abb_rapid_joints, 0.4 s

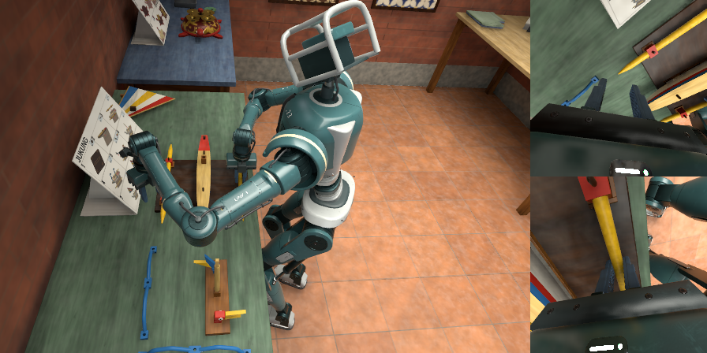R joints 60 9 -89 113 -119 98 -14, 275 37 37, 0 0 -100, -90 -44 0, 17. L joints 67 60 -58 99 -100 103 11, 461 340 169, 0 0 -100, -39 -92 0, 42. Torso joints 395. Base. Camera -71 985 1062, 18 -69 -70, -94 -34 9
T_ROB_R: MoveAbsJ [59.9,9.4,-89.1,113.1,-119.2,97.5,-14.5], vmax, fine, tool0;
T_ROB_R: g_MoveTo 16.6;
T_ROB_L: MoveAbsJ [66.5,60.2,-57.9,99.2,-99.8,103.2,11.5], vmax, fine, tool0;
T_ROB_L: g_MoveTo 42.0;
Set_torso [395.1];
Set_base [0.0,0.0,0.0];

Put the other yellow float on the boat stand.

T_ROB_R: MoveAbsJ [59.4,9.5,-89.7,112.6,-119.9,96.8,-14.7], vmax, fine, tool0;
T_ROB_R: g_MoveTo 0.4;
T_ROB_L: MoveAbsJ [66.5,60.2,-57.9,99.1,-99.8,103.2,11.4], vmax, fine, tool0;
